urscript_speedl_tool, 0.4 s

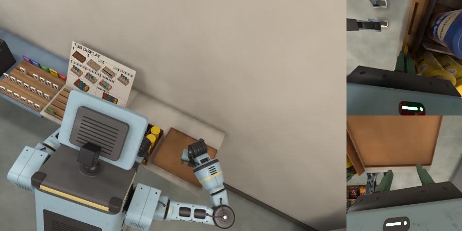R 281 1340 466, 1 100 0, 97 -1 -24, 63. L 25 1450 517, -1 100 1, 43 0 90, 3. Base. Camera 2335, 13 86 49, 99 -14 0

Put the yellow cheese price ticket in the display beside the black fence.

speedl(in_tool([0.000, 0.000, 0.000, 0.00, 0.00, 0.00]), a=5) # right
rq_move(109) # right
speedl(in_tool([0.001, 0.001, 0.010, 0.02, -0.01, 0.01]), a=5) # left
rq_move(255) # left
set_base([0.000, 0.000, 0.000])
